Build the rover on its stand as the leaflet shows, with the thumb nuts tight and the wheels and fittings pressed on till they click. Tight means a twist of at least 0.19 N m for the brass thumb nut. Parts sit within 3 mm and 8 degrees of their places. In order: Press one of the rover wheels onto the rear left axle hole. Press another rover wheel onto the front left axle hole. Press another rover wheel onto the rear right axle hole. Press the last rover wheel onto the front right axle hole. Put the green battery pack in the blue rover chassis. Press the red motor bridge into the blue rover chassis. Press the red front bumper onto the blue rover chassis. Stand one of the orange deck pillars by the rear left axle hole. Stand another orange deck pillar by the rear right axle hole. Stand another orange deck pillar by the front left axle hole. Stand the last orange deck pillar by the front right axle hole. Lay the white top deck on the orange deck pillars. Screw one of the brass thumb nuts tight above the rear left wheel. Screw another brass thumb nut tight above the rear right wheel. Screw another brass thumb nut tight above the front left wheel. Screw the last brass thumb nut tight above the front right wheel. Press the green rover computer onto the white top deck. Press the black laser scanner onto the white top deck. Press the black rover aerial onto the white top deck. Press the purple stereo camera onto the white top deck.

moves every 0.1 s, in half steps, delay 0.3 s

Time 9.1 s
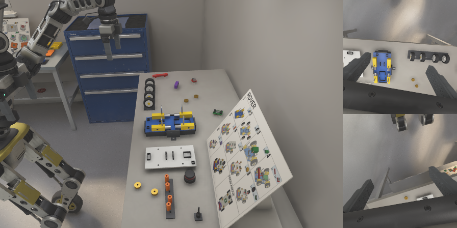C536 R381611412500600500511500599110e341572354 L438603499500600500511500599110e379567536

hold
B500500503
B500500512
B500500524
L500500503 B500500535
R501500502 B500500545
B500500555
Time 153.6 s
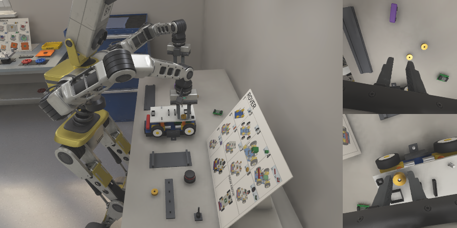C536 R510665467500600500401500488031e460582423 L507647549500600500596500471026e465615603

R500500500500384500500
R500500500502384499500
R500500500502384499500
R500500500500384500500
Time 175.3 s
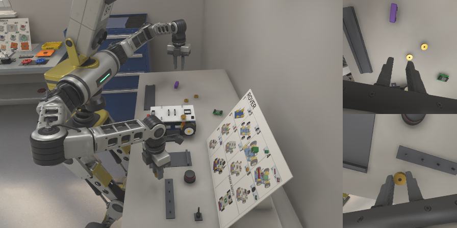C536 R485676402500600499565499424024e427604365 L507647549500600500596500471026e465615603

R521478570500430500500e548488533
R522478572501430502500e547490536
R521478573501430502500e547492539
R520478572502432499500e544492542
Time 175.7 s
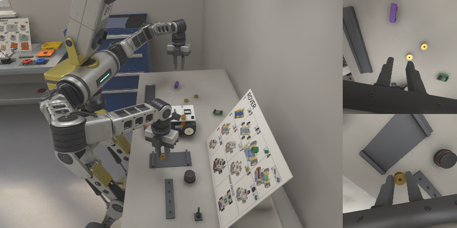C536 R489671418500600499595500469024e438601372 L507647549500600500596500471026e465615603

R520478572502432499500
R521478570500430500500
R521480570500430500500
R521480573500430500500
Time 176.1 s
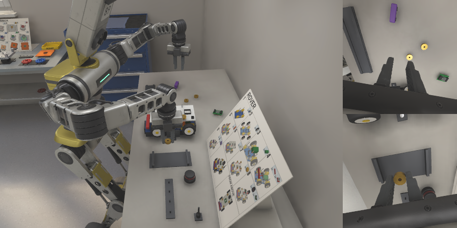C536 R494666434500600499598500522024e448599382 L507647549500600500596500471026e465615603

R521480573500430500500
R521482573500430500500
R520484572500430500500
R521486570500430500500e529500561
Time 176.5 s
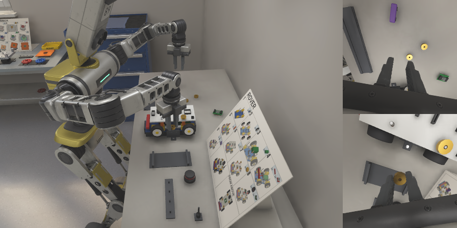C536 R499661450500600499572500569024e458599394 L507647549500600500596500471026e465615603

R521488570500430500500e527500565
R521490573500430500500e524504568
R520494572500430500500
R521496570500430500500
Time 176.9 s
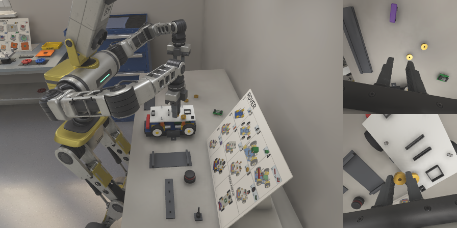C536 R503658466500600499526501597024e465600408 L507647549500600500596500471026e465615603

R520500566502434499500
R515516550502450499500
R509528534500468500500
R505520516500484500500
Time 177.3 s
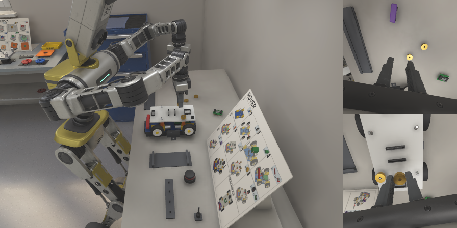C536 R508656482500600499473501596024e469603424 L507647549500600500596500471026e465615603

hold
hold
R499500498
hold
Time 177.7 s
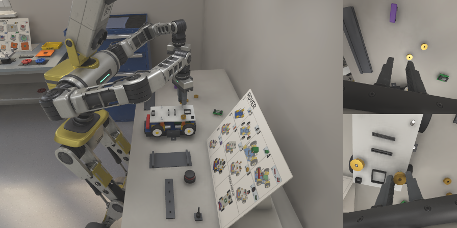C536 R509660489500600499453501588024e470606429 L507647549500600500596500471026e465615603

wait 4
R500506500
R499514498
R499518498
R500516500
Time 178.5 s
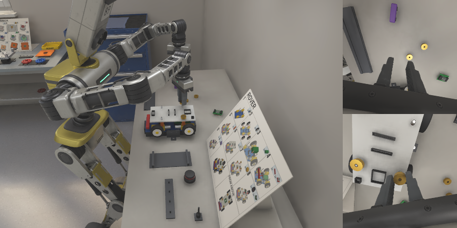C536 R509660489500600499453501588024e470605428 L507647549500600499596500471026e465615603

R500510500
hold
hold
R500502500500546500500
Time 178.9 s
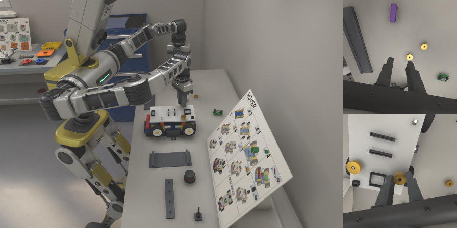C536 R509664488500600499453500588024e470607428 L507647549500600499596500471026e465615603

R500502500500592500500
R500502500500608500500
R500502500499610498500
R500502500499610498500e497482505
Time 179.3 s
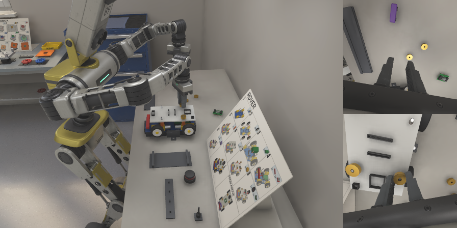C536 R509664489500600500476500597024e470607428 L507647549500600499596500471026e465615603

R500502500500608500500
R500502500500608500500
R500502500500610500500
R500502500500610500500
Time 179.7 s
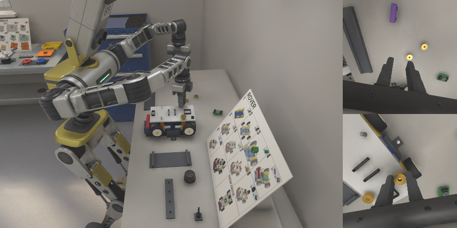C536 R509664489500600499556500583024e469604429 L507647549500600500596500471026e465615603

R500502500499610498500
R502502499499610498500
R502502499500608500500
R502502499502608499500e495480507
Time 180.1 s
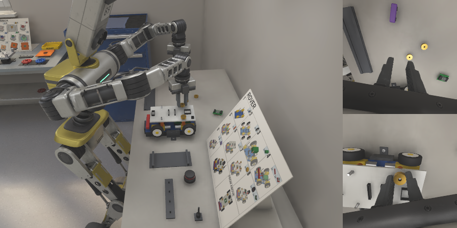C536 R509664489500600500599500513024e469601430 L507647549500600500596500471026e465615603

R502502499499610498500
R502502499499610498500
R502502499499610498500
R502502499499610498500
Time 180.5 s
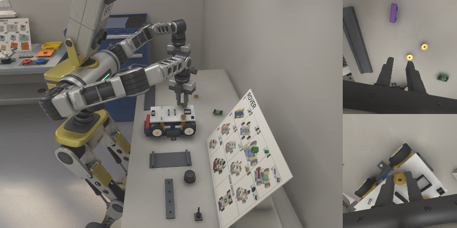C536 R509664489500600500576500435024e468597431 L507647549500600500596500471026e465615603

R502502499499610498500
R502502499499608498500
R500502500500608500500
R500502500500610500500
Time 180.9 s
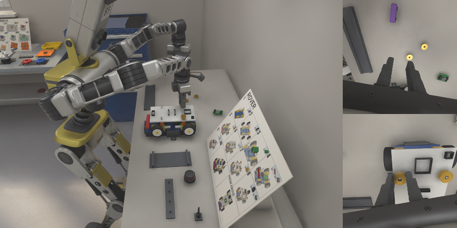C536 R509664489500600500502500400024e466594433 L507647549500600500596500471026e465615603

R500502500499610498500
R500502500500608500500e496490511
R500502500500608500500
R500502500500610500500
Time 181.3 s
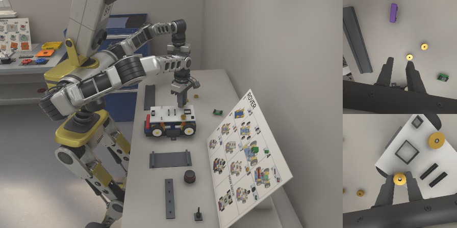C536 R509664488500600500434500425024e465591434 L507647549500600500596500471026e465615603

R500502500500594500510
R500502500500512500507
R500502500500428500500
R502500499500390500500
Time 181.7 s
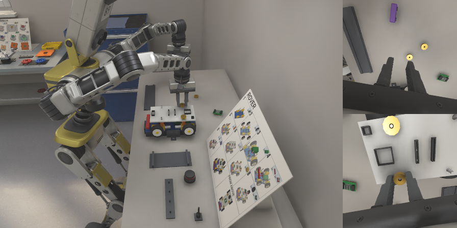C536 R509664488500600500400500508024e463587438 L507647549500600500596500471026e465615603

R501500502500384500500
R501500502500384500500
R500500500500384500500
R500500500500384500500
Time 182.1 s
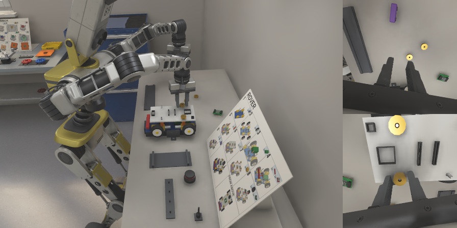C536 R509665488500600500405500467031e464590435 L507647549500600500596500471026e465615603

R500500500500384500500
R500500500500384500500
R500500500500384500500
R500500500500384500500
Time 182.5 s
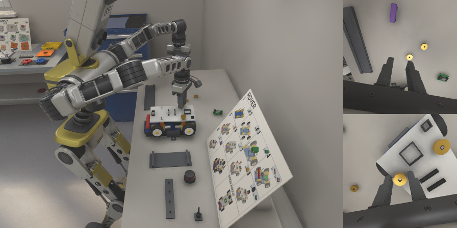C536 R509665489500600500477500403031e467596432 L507647549500600499596500471026e465615603

R500500500500384500500
R500500500500384500500
R500500500498384501500e503512497
R500500500500384500500
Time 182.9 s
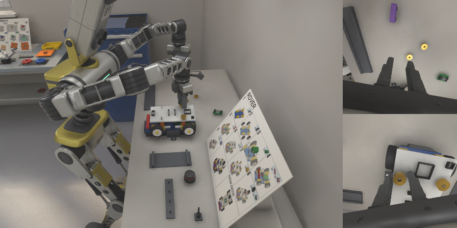C536 R509664489500600500561500421031e468600430 L507647549500600499596500471026e465615603

R498502501500384500500
R500502500500384500500
R501500502500382500500
R500500500498382501500
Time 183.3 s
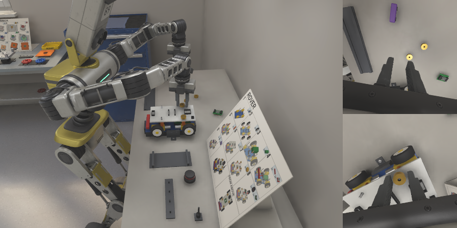C536 R509664489500600500599500487031e469602429 L507647549500600499596500471026e465615603

R500500500498384501500
R500500500500384500500
R500500500501384502500
R500500500498384501500
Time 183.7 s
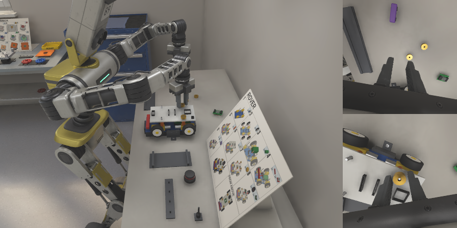C536 R509665489500600499563500577031e470606428 L507647549500600499596500471026e465615603

R500500500500384500500e501502502
R500500500500384500500
R500500500500400500469
R500500500500482500500
